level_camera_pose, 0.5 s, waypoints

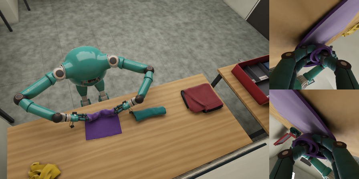R -260 1288 561, 84 48 24, -52 59 62, 0, tips 0 -9 145, 12 3 145, -12 5 147. L -62 1287 622, -84 48 -27, -7 -58 -81, 0, tips 0 11 146, 12 -4 146, -12 -6 147. Base. Camera 2130, 7 83 55, 100 -8 0
R435822390584548524448559562000t500500500i500500500m500500500 L484822405416548473493442419000t500500500i500500500m500500500 B500500500

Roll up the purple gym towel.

R435823390581553525451538579000t500528482i500480489m500476486 L485822405419552475505463407000t500471482i500521488m500523487
